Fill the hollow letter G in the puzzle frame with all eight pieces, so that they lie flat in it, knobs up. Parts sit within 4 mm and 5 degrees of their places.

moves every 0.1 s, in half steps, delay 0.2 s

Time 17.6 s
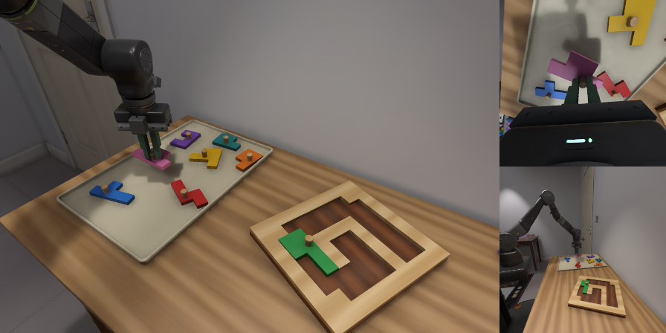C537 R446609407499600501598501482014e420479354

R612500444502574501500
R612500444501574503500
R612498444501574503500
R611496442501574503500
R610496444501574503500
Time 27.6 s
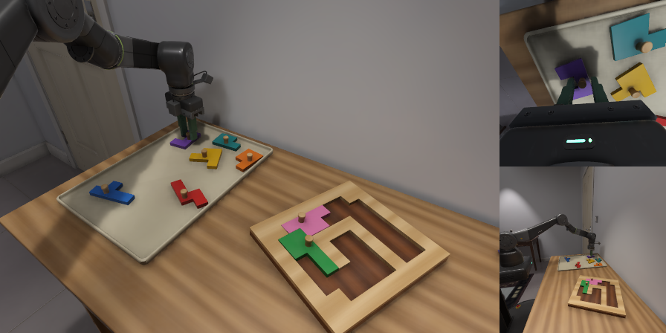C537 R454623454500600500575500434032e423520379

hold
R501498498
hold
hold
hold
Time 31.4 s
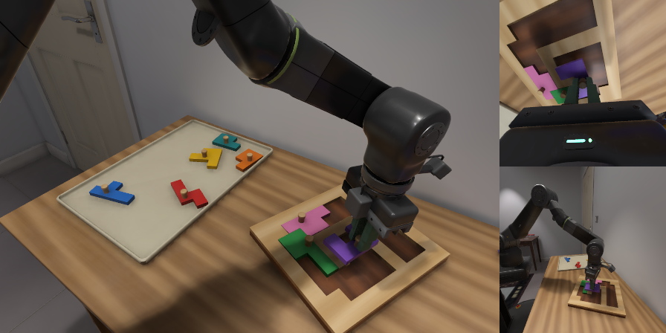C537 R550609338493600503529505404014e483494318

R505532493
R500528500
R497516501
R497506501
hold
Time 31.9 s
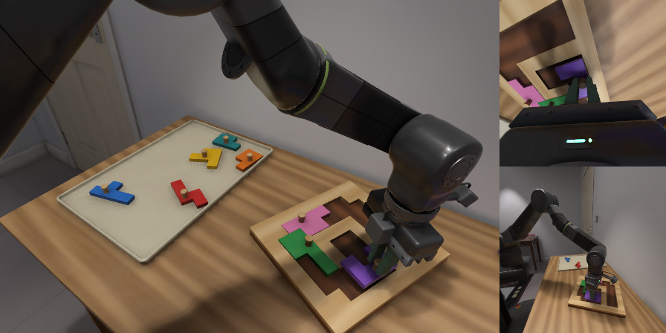C537 R554616334493600503528504404014e487499318

R498498499
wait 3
R496498500
hold
R496496500
hold
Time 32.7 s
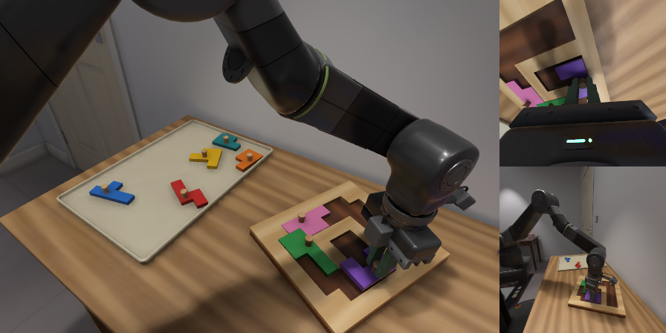C537 R553617335493600503528504404014e487499318

hold
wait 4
R499502502501500498500
R500506504502500496500
R499506502
R498504499
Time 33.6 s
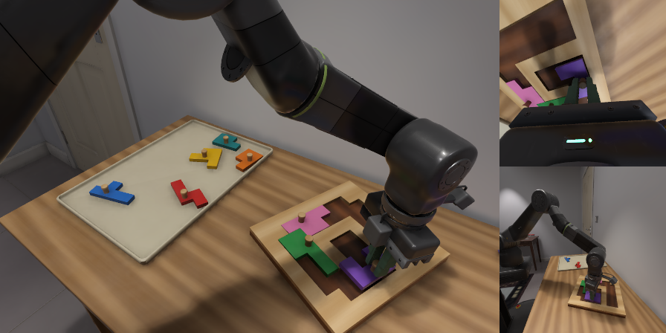C537 R553617335494600503528505404014e487499318

R500502496
R501500492
R500500494499500497500
R500502500498500495500
R501504503496500494500
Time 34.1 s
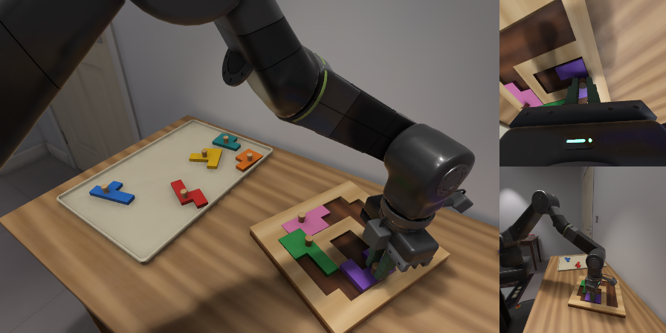C537 R554618335495600503528505404014e487500318

R501504503496500494500
R499504502498500495500
R499504502500500496500
hold
hold
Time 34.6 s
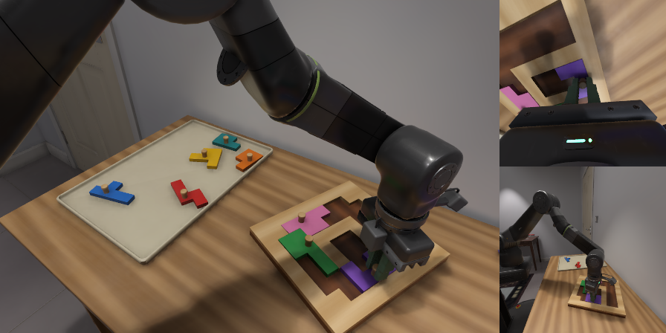C537 R554620335500600501528501404014e486500319

R499500502501500498518
hold
hold
hold
hold
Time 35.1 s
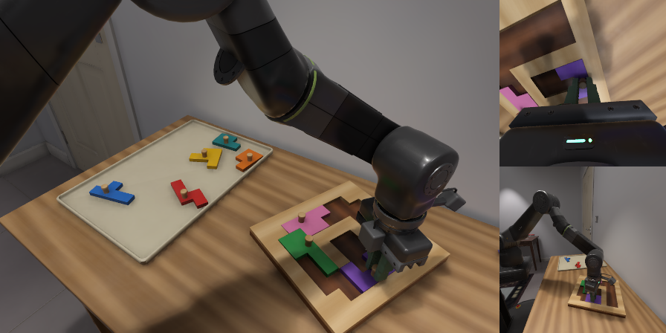C537 R554620335501600501528500404032e486500320

R496498498
hold
hold
hold
R496488498
R496478498
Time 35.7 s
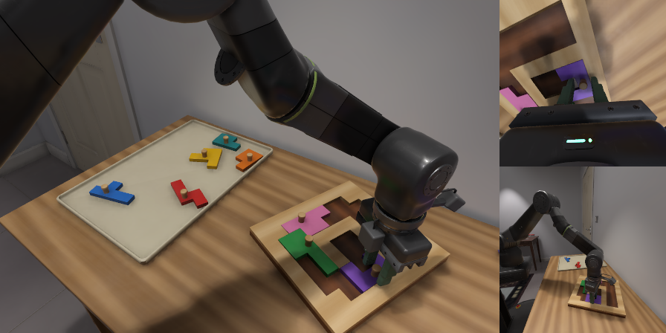C537 R554621335501600501528501404032e486500320

R497466501
R494458504
R482466517
R469482533
R447494556499498502500
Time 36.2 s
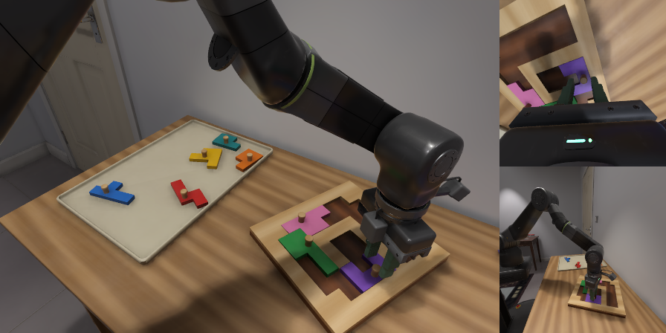C537 R554613336501600501528501404032e483494319

R427498576499496502500
R416498589500496500500
R415496590500496500500
R419496592500496500500
R418498594
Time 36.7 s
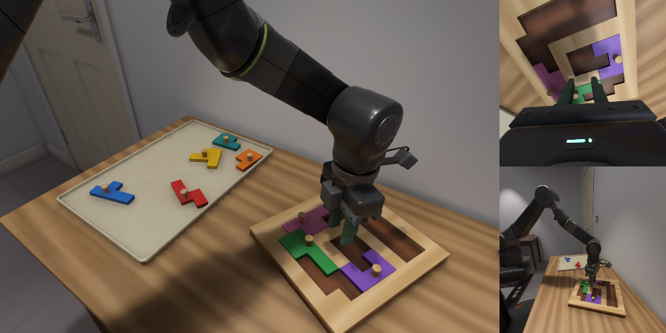C537 R536612355500600500530500405032e471489331

R416498593500496500500
R414496592
R412498591502496501500
R413500590502496501500
R414502592500496500500
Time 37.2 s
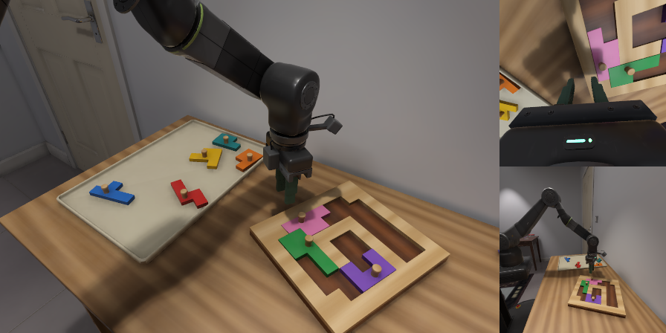C537 R513612381501600500533500406032e457488344

R413500594500496500500
R412498593502496501500
R412498591501496503500
R415500590499496502500
R419500590500496500500
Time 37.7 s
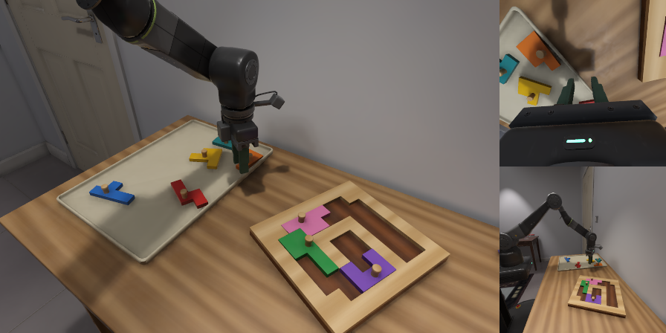C537 R489612407500600500537500407032e442491357

R429500583
R438502572502498501500
R459506548
R479508524
R492508508
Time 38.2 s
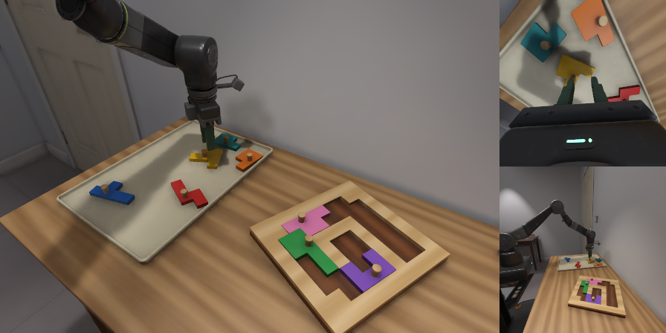C537 R470613429500600500540500408032e431499366

R497504501
hold
hold
hold
hold
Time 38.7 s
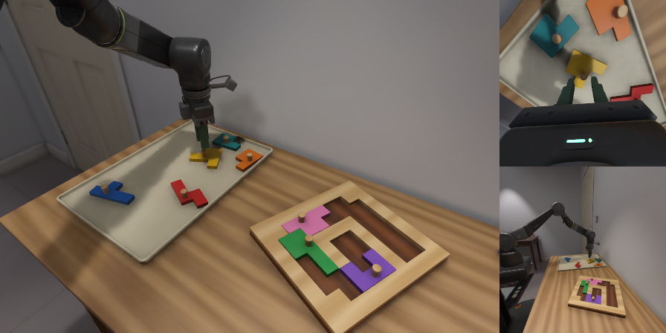C537 R468614432500600500540500408032e431500367

R501500498
R503500497
hold
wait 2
R499510497500498500500
R499520497
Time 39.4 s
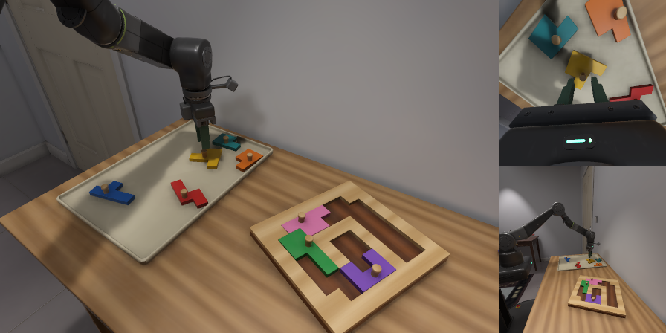C537 R469615431500600500540500408032e431500367

R499528497
R500530496
R500524496
R499512497
R499504497
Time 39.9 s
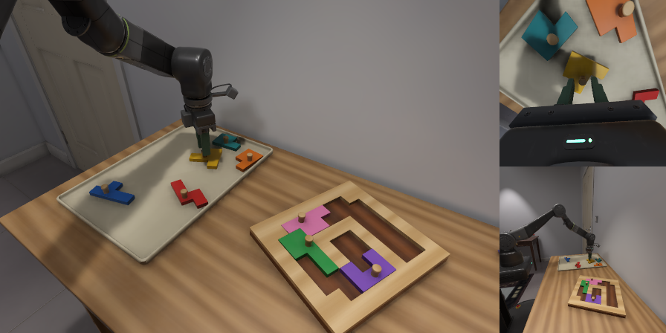C537 R469621431500600500540500409032e432503369

hold
R501500498500500500468
hold
hold
hold
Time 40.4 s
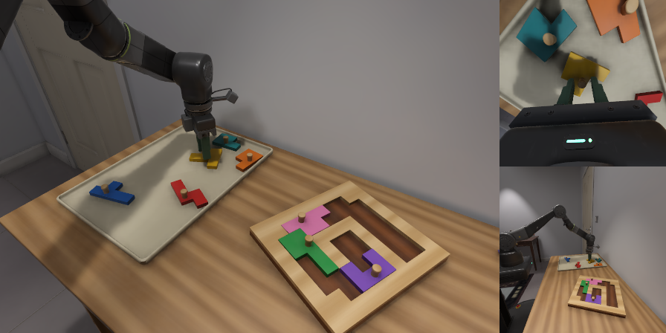C537 R469623431500600500540500409032e432504370

hold
hold
R498498499
hold
hold
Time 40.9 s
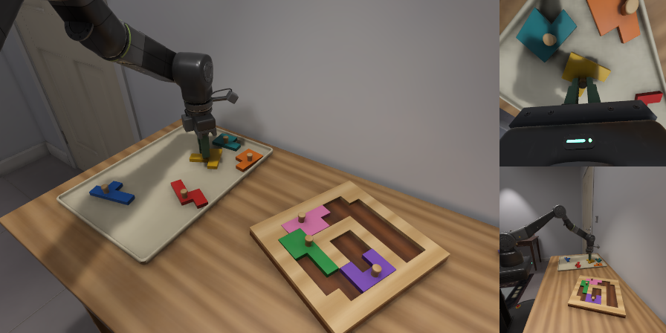C537 R469623431500600500540500409014e432504370

hold
R499490497
R499478497
R499460497
R501444498
R511444489500498500500
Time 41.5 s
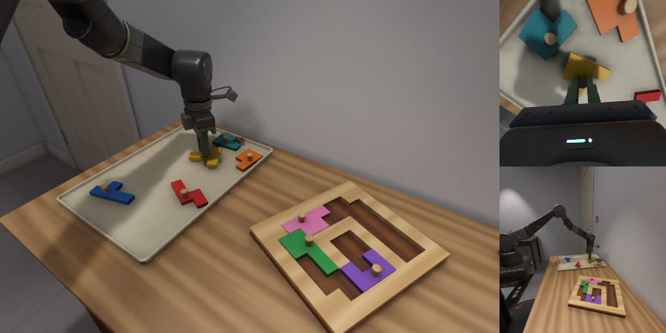C537 R468621431500600500540500409014e431503369

R528456475499494502500
R554474458499488502500
R578490443497482503500
R591498432497478503500
R599500428498476504500
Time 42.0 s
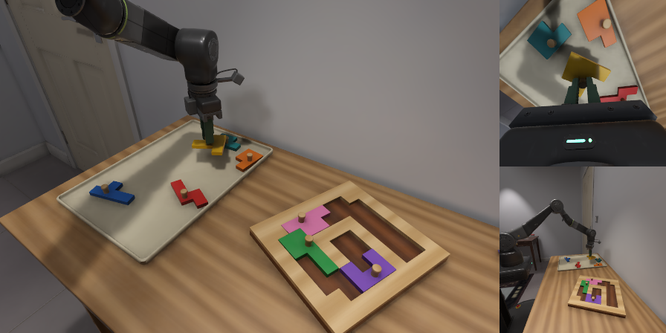C537 R477609424499600499547500412014e437495362

R602498427498476504500
R602498427497478503500
R598500426497478503500
R597502423498476506500
R599498422498476504500
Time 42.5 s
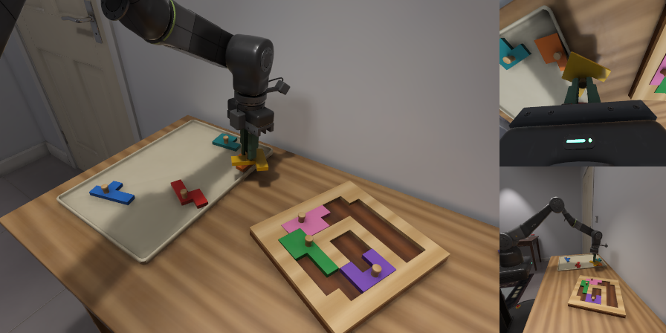C537 R502609407496600497563500423014e451496355

R597494421498478504500
R595494422498478504500
R592496425498476504500
R586500429498478504500
R577502439498482504500
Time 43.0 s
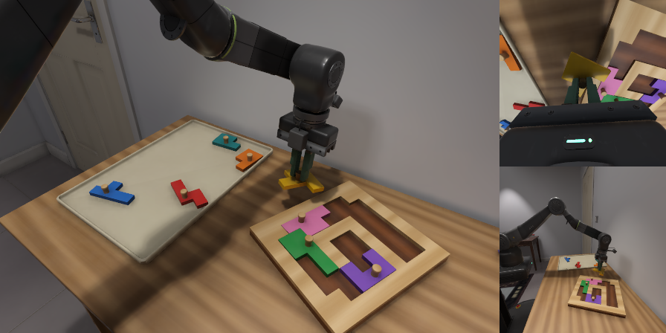C537 R529609386492599494579503438014e468501345

R556502458499488502500
R531506478500492500500
R510514491500496500500
R503522497
R500522500
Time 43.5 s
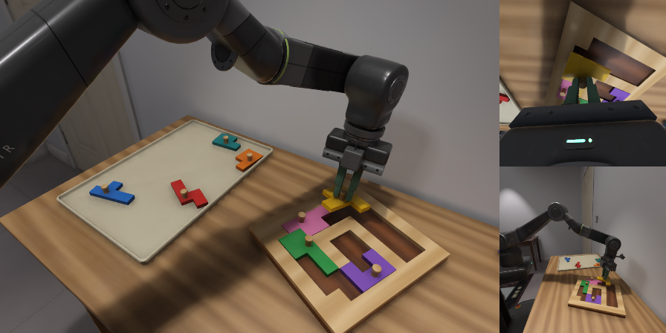C537 R547610372489599492587505451014e480509339

R499514502
R497504501
hold
hold
hold
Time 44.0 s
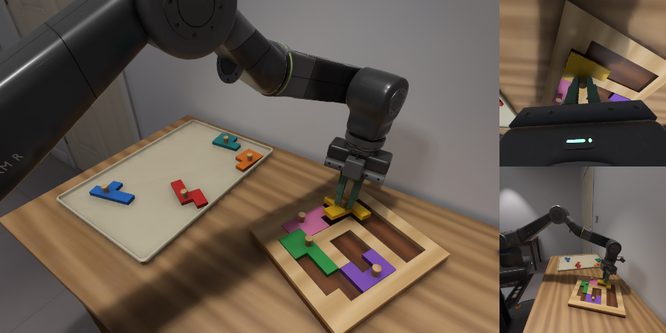C537 R548615372489599492587505451014e481513340

hold
hold
R496498498
R496498500
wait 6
R499504497
R501510498
R500510500
